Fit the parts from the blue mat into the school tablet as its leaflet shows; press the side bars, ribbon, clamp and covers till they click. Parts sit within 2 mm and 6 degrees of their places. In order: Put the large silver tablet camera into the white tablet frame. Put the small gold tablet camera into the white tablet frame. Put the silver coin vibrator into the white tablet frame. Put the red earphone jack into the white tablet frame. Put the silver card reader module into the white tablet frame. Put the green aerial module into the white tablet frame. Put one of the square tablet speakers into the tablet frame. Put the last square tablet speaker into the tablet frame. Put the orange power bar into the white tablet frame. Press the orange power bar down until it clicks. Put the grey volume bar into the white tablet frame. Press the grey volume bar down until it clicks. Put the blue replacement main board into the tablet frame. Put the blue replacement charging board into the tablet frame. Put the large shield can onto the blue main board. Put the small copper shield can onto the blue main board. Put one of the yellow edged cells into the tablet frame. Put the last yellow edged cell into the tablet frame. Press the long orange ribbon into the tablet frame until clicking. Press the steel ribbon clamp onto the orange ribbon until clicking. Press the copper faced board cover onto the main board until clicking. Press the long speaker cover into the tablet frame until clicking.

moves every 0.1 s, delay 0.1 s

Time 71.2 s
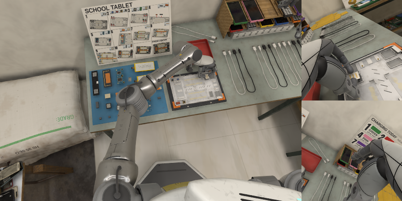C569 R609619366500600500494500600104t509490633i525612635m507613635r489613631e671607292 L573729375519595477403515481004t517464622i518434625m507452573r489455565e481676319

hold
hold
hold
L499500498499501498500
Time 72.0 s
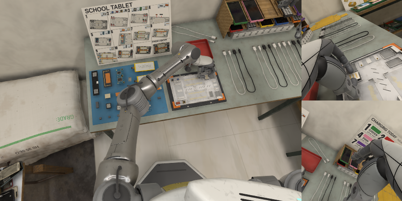C569 R609619366500600500494500600104t509490633i525612635m507613635r489613631e671607292 L572730375522594474403517481004t517464622i518434625m507452573r489455565e482676318

hold
L498500497
L497500496
L498500497498500501500
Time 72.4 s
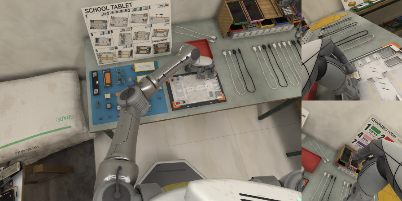C569 R609619366500600500494500600104t509490633i525612635m507613635r489613631e671607292 L572731374521594474403517481004t517464622i518434625m507452573r489455565e482677318

L499500499496500503500
L500500499495500504500
L500500499495499504500
L500500499
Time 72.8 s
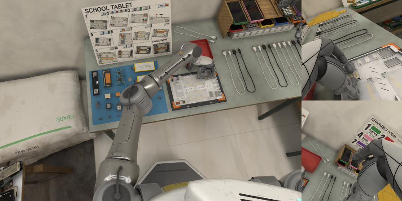C569 R609619366500600500494500600104t509490633i525612635m507613635r489613631e671607292 L572731374517593469403511480004t517463622i518434625m507452573r489455565e485675319

L500500499499500500500i501506497
hold
hold
Lt500496499i501506497m500500499r500500499
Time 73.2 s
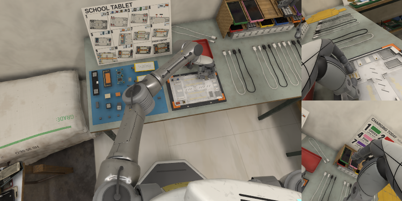C569 R609619366500600500494500600104t509490633i525612635m507613635r489613631e671607292 L572731374517593467403510480004t517464622i518434625m507452573r489455565e487673319

Lt500495499i501507497m500500498r500500498
Lt500496500i501505498
Lt500499500i500502500m500500501r500500501
Lt500501500i500499500
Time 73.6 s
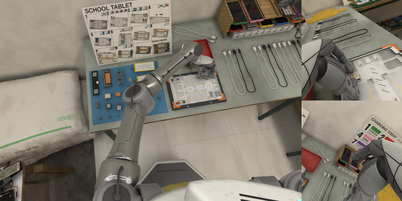C569 R609619366500600500494500600104t509490633i525612635m507613635r489613631e671607292 L572731374516593467403510480004t517464622i518434624m507452571r489455563e487673319

hold
Lt500502500i500498500
hold
Lt499503501i499497500
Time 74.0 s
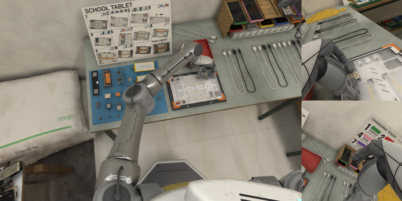C569 R609619366500600500494500600104t509490633i525612635m507613635r489613631e671607292 L572731374516593467403510480005t517464621i518433625m507452573r489455565e487673319

Lt499504501
Li500499500
L498497499t499504501
L498495499t499504501
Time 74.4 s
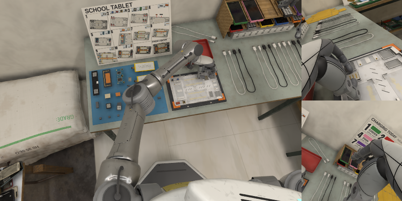C569 R609619366500600500494500600104t509490633i525612635m507613635r489613631e671607292 L572731374516593467403510480008t517466621i518430625m507452573r489455565e487673319

L498492499m500500501r500500501
L498489500t500499500i500500499m500501504r500501503
L497488502m500501505r500502505
L496488503m500501505
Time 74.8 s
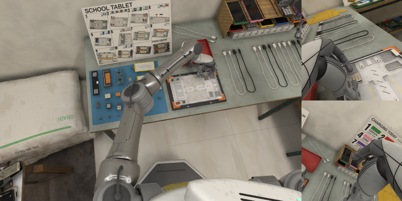C569 R609619366500600500494500600104t509490633i525612635m507613635r489613631e671607292 L572728375516593467403510480010t517468622i518431624m507453575r489455567e486672320

L497491502r500501503
L498495500i500501500m499500502r500500502
hold
hold
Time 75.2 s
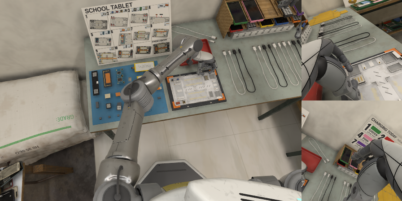C569 R609619366500600500494500600104t509490633i525612635m507613635r489613631e671607292 L571725377517593467403510480009t517467622i518431624m506454579r489457571e486670321

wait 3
L491496495t500499500i500501500m500499501
L482494491501500501500
L470494487
L461495483501501501500e454507494
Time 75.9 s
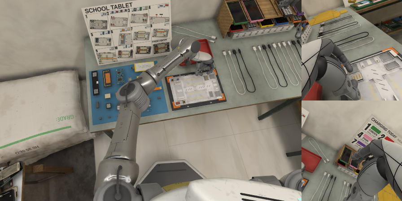C569 R609619366500600500494500600104t509490633i525612635m507613635r489613631e671607292 L568724375516593468403509480008t517467622i518431624m506453580r489457571e480672320

L454496481501501501500
L451496480501501501500
L450497479
L450497479501501501500
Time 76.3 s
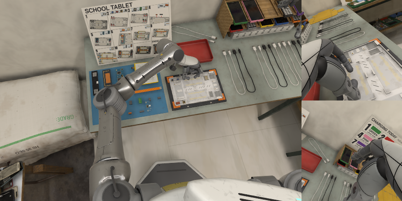C569 R609619366500600500494500600104t509490633i525612635m507613635r489613631e671607292 L549723368514595471402508481008t517467622i518431624m506453580r489457571e457676316

L450498480
L450499480500501501500e458498480
L450499480500501501500
L450499480501501501500
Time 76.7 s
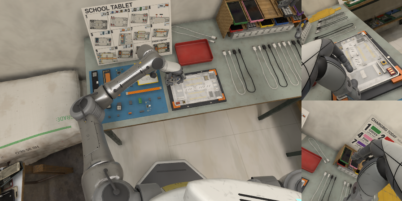C569 R609619366500600500494500600104t509490633i525612635m507613635r489613631e671607292 L527722360513595473402508482008t517467622i518431624m506453580r489457571e435677308

L450500479
L450501480500500501500
L452502481501501501500
L454502482501501501500
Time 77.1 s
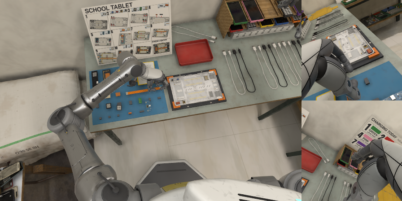C569 R609619366500600500494500600104t509490633i525612635m507613635r489613631e671607292 L505722352511596475402507482008t517467622i518431624m506453580r489457571e418676296

L461503484500501501500
L469504487500501501500
L479505491501500501500
L488505495
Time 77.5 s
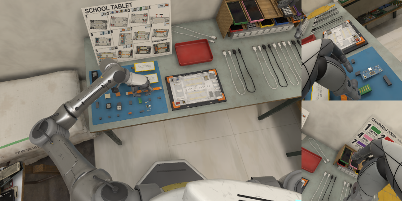C569 R609619366500600500494500600104t509490633i525612635m507613635r489613631e671607292 L488724346510597477402506483008t517467622i518431624m506453580r489457571e407674285

L494502498
hold
hold
hold
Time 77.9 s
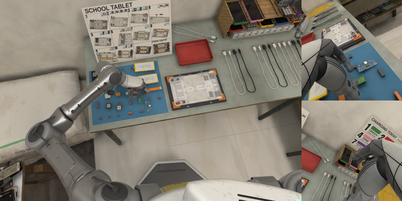C569 R609619366500600500494500600104t509490633i525612635m507613635r489613631e671607292 L484725345509597477402506483008t517467622i518431624m506453580r489457571e405674283

hold
hold
L500500499
L501500499
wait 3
L500506497
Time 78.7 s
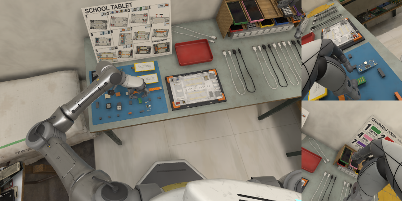C569 R609619366500600500494500600104t509490633i525612635m507613635r489613631e671607292 L485726345509597477402505483008t517467622i518431624m506453580r489457571e405674283

L501512495
L501513495
L500511496
L500509497
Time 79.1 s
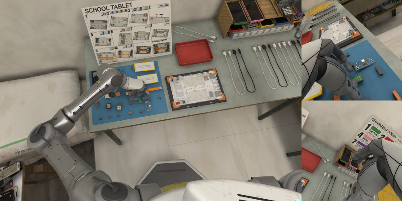C569 R609619366500600500494500600104t509490633i525612635m507613635r489613631e671607292 L485730343509597477402506483008t517467622i518431624m506453580r489457571e406676282

L500505498e502500502
L500502499
hold
hold
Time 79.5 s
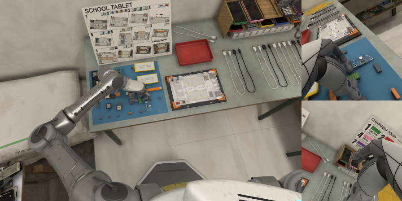C569 R609619366500600500494500600104t509490633i525612635m507613635r489613631e671607292 L485733343509597477402505483008t517467622i518431624m506453580r489457571e406676282

Lt500498500i500502500
Lt501495500i501505500
Li501506500
Lt501495500i501506500
Lt500499500i500501499
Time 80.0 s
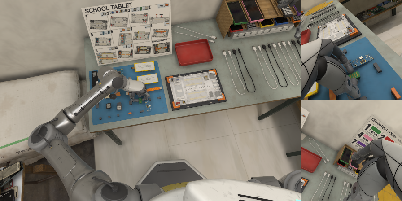C569 R609619366500600500494500600104t509490633i525612635m507613635r489613631e671607292 L485733343509597477402505483003t517463622i519435624m506453580r489457571e406677282

Lt500497499i500504498m500500499r500500499
Lt500495498i500505497m500500496r500500497
hold
Lt501494498m500500497r500500497
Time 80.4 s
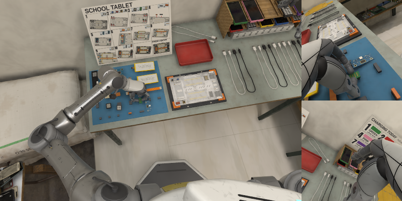C569 R609619366500600500494500600104t509490633i525612635m507613635r489613631e671607292 L485733343509597477402505483001t518462622i519436624m507453579r489457570e406676282

Lm500500497r500500497
Lt500495498m500500497r500500497
Lt500495498i501505498m500500497r500499497
L500498499t500495498m500500497r500499497
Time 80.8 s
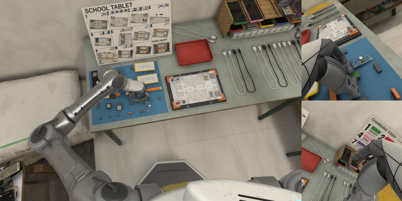C569 R609619366500600500494500600104t509490633i525612635m507613635r489613631e671607292 L485733343509597477402505483001t518462622i519436624m507453574r489457566e406676282

L500496499t500496499i501504499m500500497
L499493499t500497500i500503499r500499499
L499490499m500500501r500499501
L500489499t500498499r500500501
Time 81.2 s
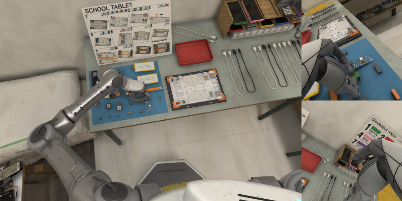C569 R609619366500600500494500600104t509490633i525612635m507613635r489613631e671607292 L485731343509597477402505483001t518461622i519436624m507453571r489455563e405676282

L500491499t500498499m500500502r500500501
L500494499
hold
hold
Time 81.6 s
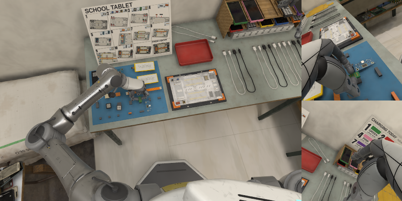C569 R609619366500600500494500600104t509490633i525612635m507613635r489613631e671607292 L485728343509597477402505483001t518462622i519436624m507453572r489455564e405674282

hold
hold
L508497500
L518494501500500499500
L530494502500499498500
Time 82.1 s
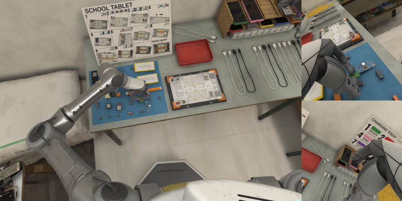C569 R609619366500600500494500600104t509490633i525612635m507613635r489613631e671607292 L487727343510597477402506483001t518462622i519436624m507453573r489455564e405674283

L539494503501499498500
L546495504501500498500
L549495505501500497500
L551496504501499497500
